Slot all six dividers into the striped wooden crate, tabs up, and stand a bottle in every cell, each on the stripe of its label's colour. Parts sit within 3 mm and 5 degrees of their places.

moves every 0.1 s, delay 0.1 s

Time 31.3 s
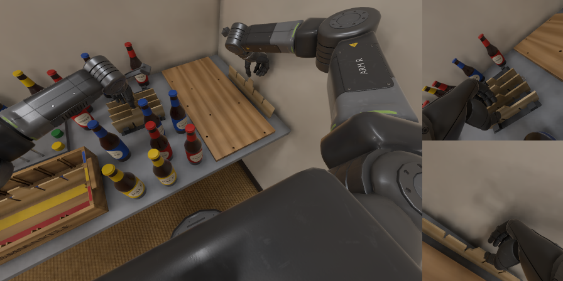C558 R548617411509599505585489551019t515530625i521564625m504564625r488565622l472567609e570545338 L424617364500600500548500412020t515471624i521435625m504436625r488435622l472433609e396564273 E474557

R500502499m500499500r500499500l500499500 L499502498t500499500i500501500m500501500r500501500l500501500
R500506500t500502499i500499500m500498500r500497500l500497500 L499506498t500496499i500502500r500503500l501504500
R500512501500501500500t500505499m500499500 L498511499t501487496i500507498m500503499r500503500
R499514502t500510497i500497499m500499499 L498514499501499500500t500499500i500501500m500501500
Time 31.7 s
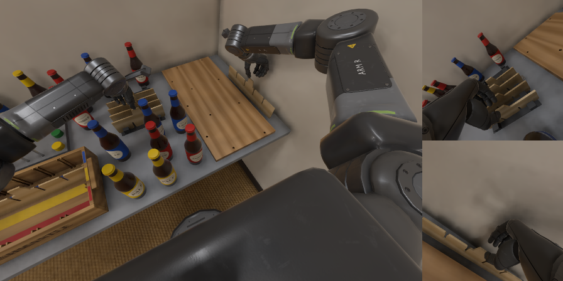C558 R548619411509599505585489551017t515531624i521563625m504563625r488564622l472566609e570546338 L424618364500600500548500412017t515468624i521437625m504437625r488437622l472435609e396565272 E474557

R499514501t499500500i500501500m501500500 L499514499t501492498i500504499m500502500
R500512499t500504499i500498500m500498500 L500512498t499506502i500499501m500500501
R501510498t501508498i500495499m500497500 L500510499t500498500i500502500m500501500
R500510498t502513496i499492498m500496499 L500509498t501489496i499506498m500504498
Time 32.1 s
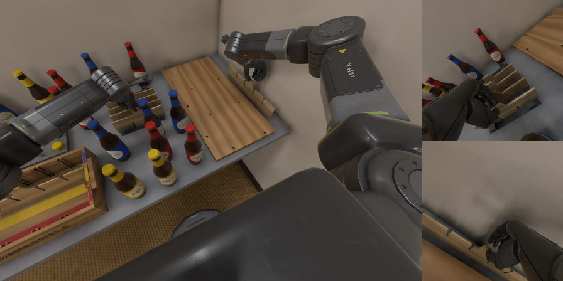C558 R548624412509599505586490550013t515535623i521563625m504563625r488562622l472565609e568549338 L424623364500600500548500412008t516462623i521440625m504438625r488438622l473437609e397568272 E474557

R499508499t500496501i500502500m500501500 L500508498t500499500i500501500m500501500
R499506499t499489503i500503502m500502501 L499506499t499506502i500498501
Rt499487504i500503502 L499503499t499510503i500497501
Rt499494502i500501501 Lt499506502
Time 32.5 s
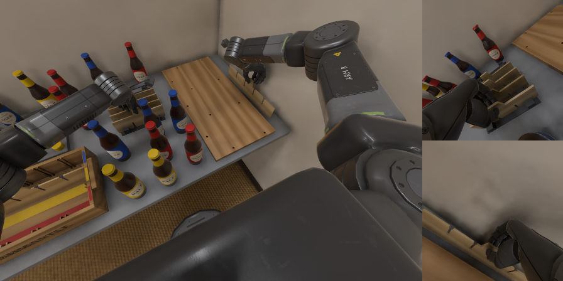C558 R548628412509599505586489550012t515534624i521562625m504562625r488562622l472565609e566552339 L424627364500600500548500412009t515464624i521440625m504439625r488438622l473437609e398570272 E474557

Rt500499500 Lt500502500
hold
Lt500499500
hold
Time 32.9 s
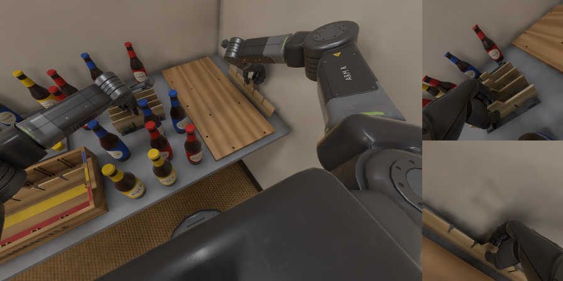C558 R548628412509599505586489550016t515531624i521562626m504562625r488562622l472565609e566552339 L424627364500600500548500412014t515468624i521439625m504439625r488438622l473437609e398570272 E474557

hold
hold
R499498498t500501500i500498500r500498500l500497500 L500499499t500497500i500503500m500502500r500503500l500502500
Rt500506499i500496499m500498500r500493500l500493500 L501499500t501494498i500502499m500501499r500506500l500505500
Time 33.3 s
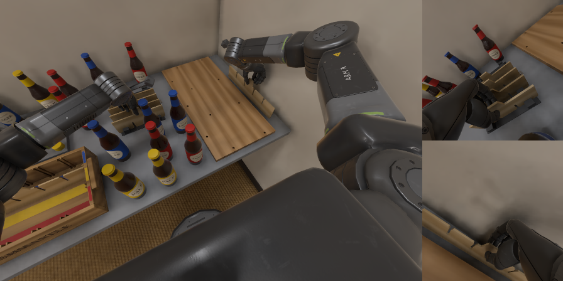C558 R548628412509599505586489550016t515532624i521562626m504562625r488562622l472564609e566552339 L424627364500600500548500412013t515467625i521439625m504439625r488438622l473437609e398570272 E474557

Rt500502500m500497500r500498500l500497500 Lt500497500i500501500m500502500r500502500l500502500
Rt500504500i500494500m500495500r500495500l500494500 Lt500495500i500504500m500504500r500505500l500505500
Rt500503501m500495500r500495500l500494500 Lt500498501i500503501r500505500l500505500
Rt500504500i500496500m500494500 Lt500496500i500504500m500504500l500505500
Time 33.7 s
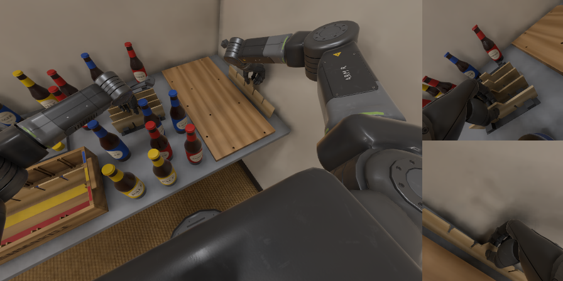C558 R548628412509599505586489550009t515535624i521558625m504559626r488558622l472559610e566552339 L424627365500600500548500412007t515463624i521441625m504442625r488442622l473441609e398570272 E474557

Rt500505500i500494500m500494500r500495500 Lt500500499i500505500m499500500r500504500l500504500
Rt500502499i500498499m500497499r500496500l501498500 Lm500499500
Rt501513495i500493497m500498498r500496500l500497500 L499499499t501487496i500506498m500503499r500502500
Rt502524489i499489494m500495496 Lt503475490i499510495m501506497
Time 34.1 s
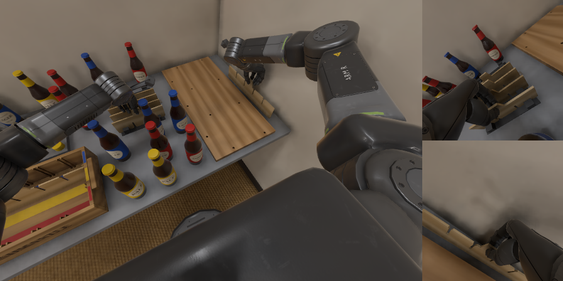C558 R548628412509599505586489550002t515537625i521554626m504554626r488551622l472553610e566552339 L424627365500600500548500412004t515463624i521446626m504443625r487448622l472447610e398570272 E474557

Rt504530486i499485493m501493496 Lt504468486i499514493m501508497
Rt503527487i498484493 Lt503472486i499516492m500508496
Rt503526488m501491496 Lt503474487i499517492
Lm500509495
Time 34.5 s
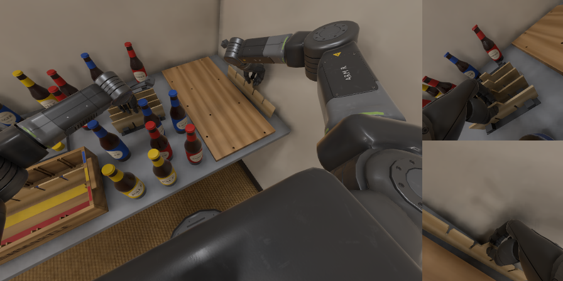C558 R548628412509599505586489550000t515541623i520555625m505555625r488549622l472551610e566552339 L424627365500600500548500412000t515458624i521444626m504443625r488449622l472447610e398570272 E474557

Ri501482492 Lt503475488
R499496499 L500497498e500495502
R499492498 L500493498
R498488498 L499488499
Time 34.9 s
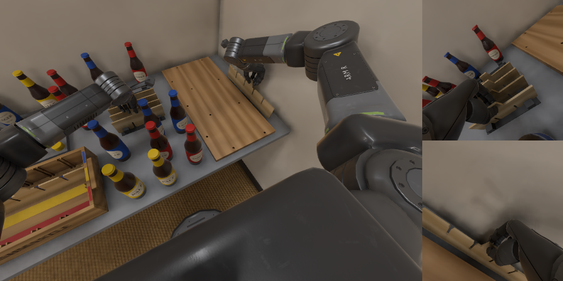C558 R548628412510599505586489550000t516541623i523554626m504555626r488549622l472551610e566552339 L424627365500600501548501412000t514458623i518444625m504443625r488449622l472447610e398569272 E474557

R498484498 L499485499
R497481498 L499482499
R498481498500500499500 L500481499
R497476497 L500475498
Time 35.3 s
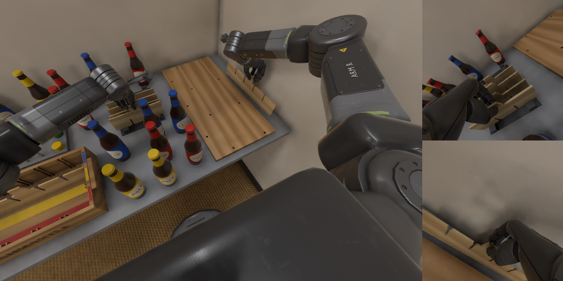C558 R547622411510599505586489550000t516541623i523554626m504555626r488549622l472551610e568549338 L424621365500600501548501412000t514458623i518444625m504443625r488449622l472447610e397567272 E474557

R495466496 L500464498
R492458495 L499454498
R491455494 L499450498e498474503
R489456491 L500450498
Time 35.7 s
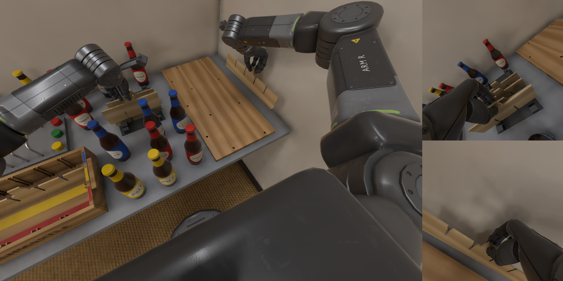C558 R545609410510599505586489550000t516541623i523554626m504555626r488549622l472551610e569543338 L424607365500600501548501412000t514458623i518444625m504444625r488449622l472447610e396561273 E474557

R486456488500499500500t504525489m500490495 L500450499
R482458484500497500500 L501450499
R477460479500495500500 L500450499
R474461474500493500500 L499450498e504473503
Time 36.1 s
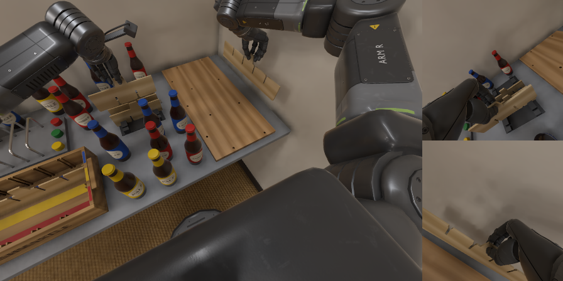C558 R539593406510599505584489552000t516541624i523554626m504555626r488549622l472551610e570536337 L424588365500600501548501412000t514458623i518444625m504444625r488449622l472447610e396551274 E474557

R472463471500493500500 L496451496
R471464469500492500500 L489457490500504500500
R471466470499492500500 L479469481500510500500
R470468470499492500500e492476494 L468481472501514500500
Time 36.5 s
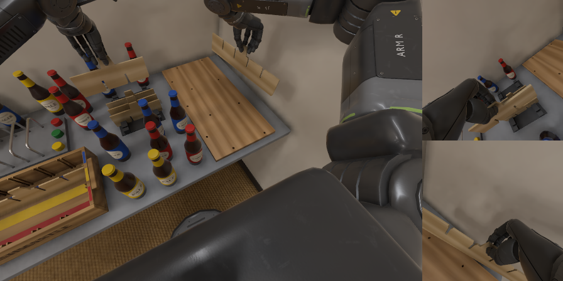C558 R528579395509599507579489561000t516541624i523554626m504555626r488549622l472551610e571529335 L422571363500600500545500411000t514458623i518444625m504444625r488449622l473447610e395542273 E474557

R469471468499493500500e489472493 L462488467502516500500t503476489i501519492m501509496e463503461
R468474466500491500500e489470491 L460493465502517500500
R469478465500488500500e490473491 L460493465502518500500
R469484464500486500500 L462495465501518500500
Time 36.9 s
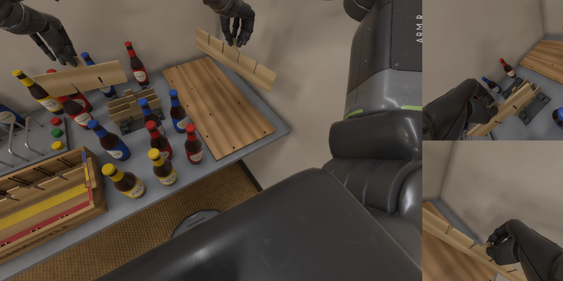C558 R518569385509599507572489568000t516541624i523554626m504555626r488549622l472551610e568518332 L410566352500600503527503404000t514458624i516444625m504444625r488449622l472447610e382542259 E474557

R469489463499484500500 L463495465501518501500
R469492462499482500500i496482491m501490494 L466496464501518501500
R468495461499481500500 L468496463501518500500
R468497459500481501500 L473497463501518499500i504520491
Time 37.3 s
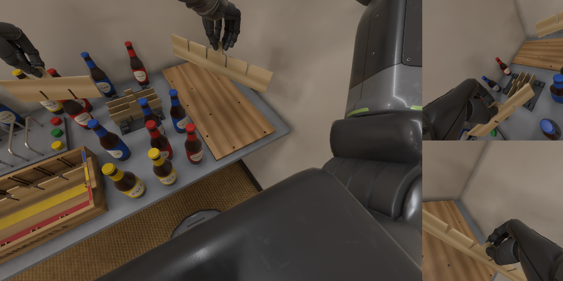C558 R503564369507599509553489584000t517540624i526553625m504555626r488549622l472551610e565512330 L394564337500600505500505400000t514458624i516444625m504445625r488449622l472447610e373546243 E474557

R468499459500482501500e487491498 L478497467501518499500
R469500459500482500500t504527487i491484492m500488494 L483497469501518500500
R468500460499482500500 L485497471501518500500
R468500460499481500500 L486499470500518499500
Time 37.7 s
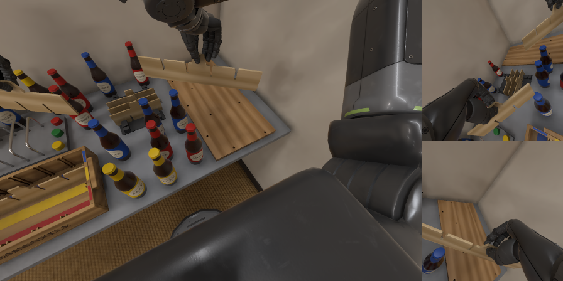C558 R491564353505599511531488595000t515540624i526552625m504556626r488549622l472551610e560508330 L385563324502600506475507403000t514458624i516444625m504445625r488449622l472447610e368549230 E474557

R469499460499481501500t506526488 L488498470500518499500
R470498460500481500500 L489498469500518499500
R469498460500482500500 L490498468501518500500e498501480
R469499461500482500500 L490498468501519500500
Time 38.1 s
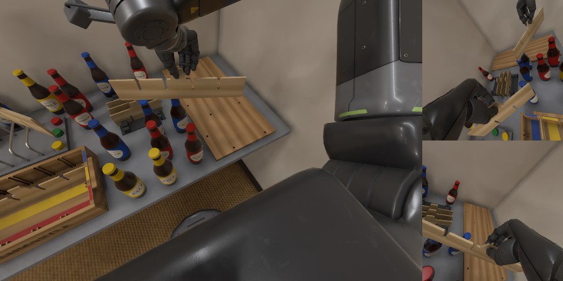C558 R477564337502599511505489599000t515540624i525552625m504556626r488549622l472551610e552506329 L380563312504600506453508412000t514458624i516444625m504445625r488449622l472447610e367550221 E474557

R469499461499482501500 L490498469501519500500t502475489
R470499460499481501500t507526487i495482491m501488493e475494493 L490499469500519499500
R470498460500481501500 L490499469500518499500
R469498460500481500500 L490498468500518499500
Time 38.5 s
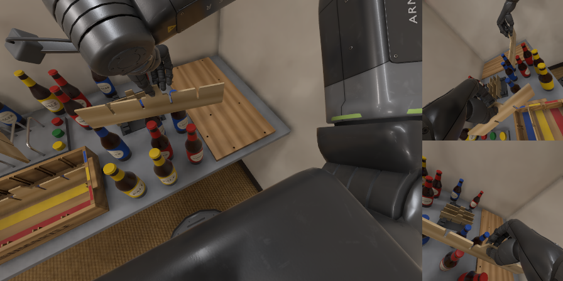C558 R465565322499599511480489597000t515540624i521553625m503555625r488549622l472551610e541504328 L376564300507600506432509427000t514458624i516444625m504445625r488449622l472447610e367551215 E474557

R469498460500482500500i500484493m501490495 L489499468500518500500
R468499460499482500500i501484493m501494497e469505494 L489499468501518500500
R469498461499482501500t502526488i500483492 L489499468501518499500e500498491
R473499466499484501500t500526488i498481491 L491499472500516499500
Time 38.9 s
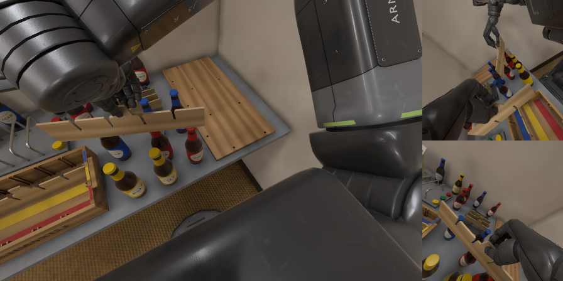C558 R452564306497599510457490590000t520540624i520555626m504551623r488549622l472551610e530502325 L371563288509599506416511446000t514458624i516444625m504445625r488449622l472447610e367551211 E474557

R479498473500487501500i502482492m500496498 L494498479500513500500
R488500483500492500500t497523489 L498500487499508500500
R495499493500496501500t493523489i496477489 L500498494
Rt492525488i490478488m501492496 L501498498
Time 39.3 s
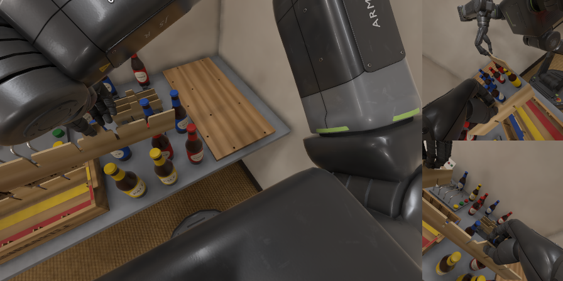C558 R444565297495599509443490582000t522541624i529553625m504553624r488549622l472551610e521504322 L368564280511599505409512460000t514458624i516444625m504445625r488449622l472447610e367551209 E474557

R502499500t500523489i492477488m501491496r500499500 Lt501476488
Rt509520491i497480490m501495498
Rt508522490i498486494r500502500l501502500
hold
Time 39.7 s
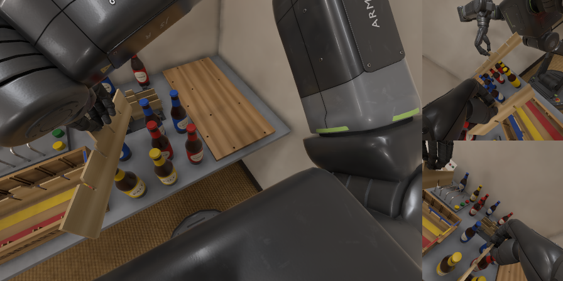C558 R444565297494599509443489581000t510545622i521552625m504552624r488548622l472551610e521504322 L368564280510599504409511460000t514458624i516444625m504445625r488449622l472447610e367551209 E474557

R502499500 L502499500
R503499500 L503499501
hold
hold
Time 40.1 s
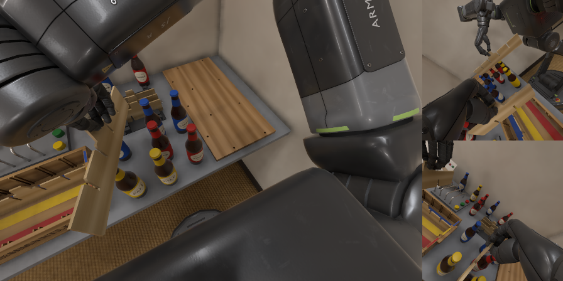C558 R444565297494599509443489581000t512548621i524553625m504553624r488551622l473553610e521504322 L369564280511599504409511460000t514458624i516444625m504445625r488449622l472447610e367551209 E474557

R502499500
hold
hold
hold
hold
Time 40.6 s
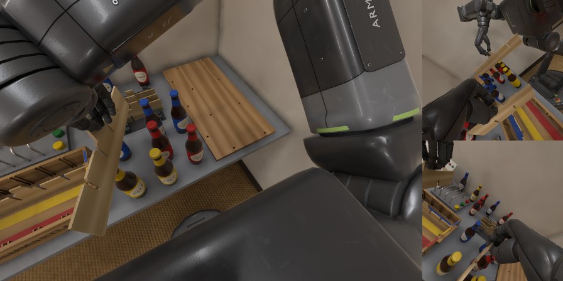C558 R444565297494599509443489581000t512548621i524553625m504553624r488551622l473553610e522504323 L369564280510599504409511460000t514458624i516444625m504445625r488449622l472447610e367551209 E474557

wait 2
R503499501501502500500 Lt501476489m500508496
R504499502501505500500
R505498504501507500500
R506498505501509501500
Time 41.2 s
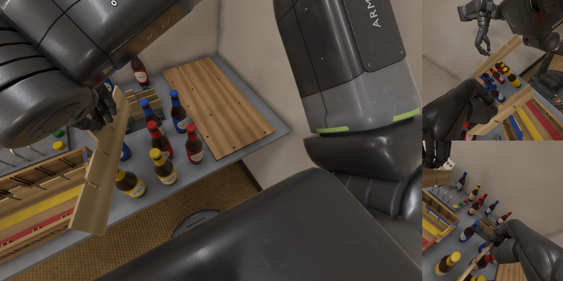C558 R444565297495599510445489583000t512548621i524553625m504553624r488551622l473553610e521503322 L369564280510599504409511460000t513458624i516444625m503445625r488449622l472447610e367551209 E474557

R507498506502510501500 Lm501507497
R507499506502511501500
R507499505502511501500
R507499505502510500500
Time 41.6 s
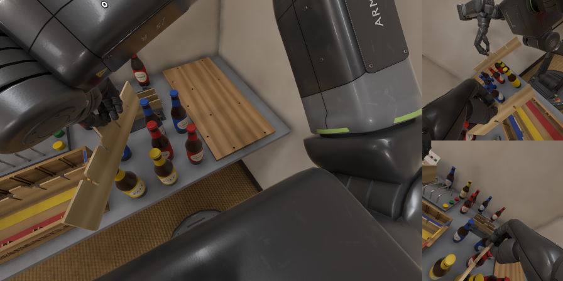C558 R446565300495599513457486589000t512548621i524553625m504553624r488551622l473553610e520502321 L369564280510599504409511460000t513458624i516444625m503444625r488449622l472447610e367551209 E474557

R507498505502510500500
R507498506501510501500 Lt500477490
R508498506501510501500
R507499506502510501500
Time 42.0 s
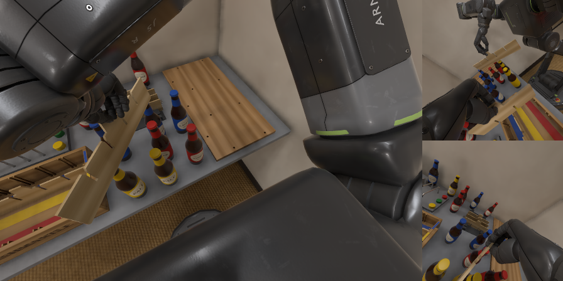C558 R449564302496599515470484594000t512548621i524553625m504553624r488551622l473553610e519501319 L369564280510599504409511460000t513458624i516444625m503444625r488449622l472447610e367551209 E474557

R507499506502510500500
R507499505502511500500e496493490
R507498505502511501500e498488486
R507498505502510501500
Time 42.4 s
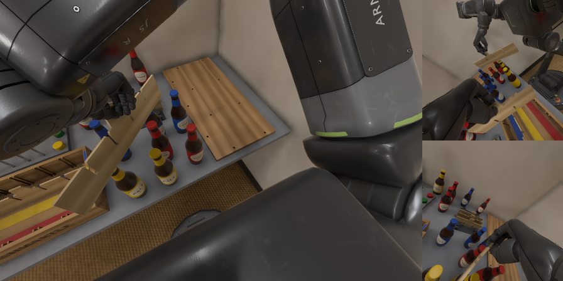C558 R451564305498598518484482597000t512548621i524553625m504553624r488551622l473553610e518499317 L369564280510599504409511460000t513458624i516444625m503444625r488449622l472447610e367551209 E474557

R507497505501510501500
R507499506501510501500
R507499506501510501500
R507499506502510500500
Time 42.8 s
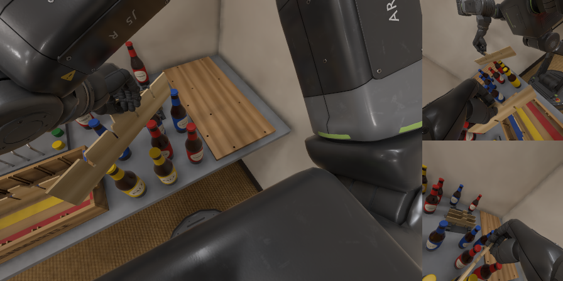C558 R453563307499598520496480598000t512548621i524553625m504553624r488551622l473553610e517496314 L369563280510599504409511460000t513458624i516444625m503444625r488449622l472447610e367551210 E474557

R507498506502511500500
R507498506502511501500e494503500
R507498505502510501500
R507499505501510501500
